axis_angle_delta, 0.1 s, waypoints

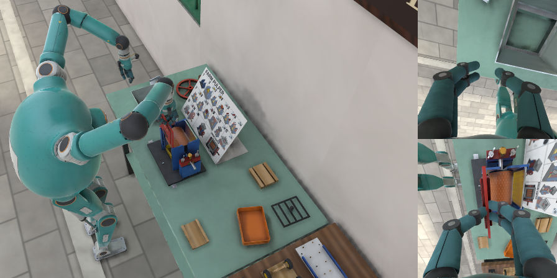R 431 -154 311, 3 9 -100, 100 -1 3, 0, tips 0 -8 144, 12 7 146, -12 8 145. L 403 342 169, 0 0 -100, 19 -98 0, 26, tips 0 22 145, 12 -21 146, -12 -22 147. Base. Camera 50 -1231 1581, 31 55 -77, 90 -44 4

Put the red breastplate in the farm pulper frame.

right position: -0.1 0.5 -0.5; rotation: -0.98 -0.21 0.02 2.3; thumb: 0.0 2.5 -1.5; index: 0.0 -2.4 -1.4; middle: 0.0 -2.2 -1.2
left position: -0.1 -0.1 0.0; rotation: -0.82 0.56 -0.07 0.6; gripper: 2.7; thumb: 0.0 0.1 0.1; index: 0.0 0.0 0.0; middle: 0.0 -0.1 0.0
base: 0.0 0.0 0.0
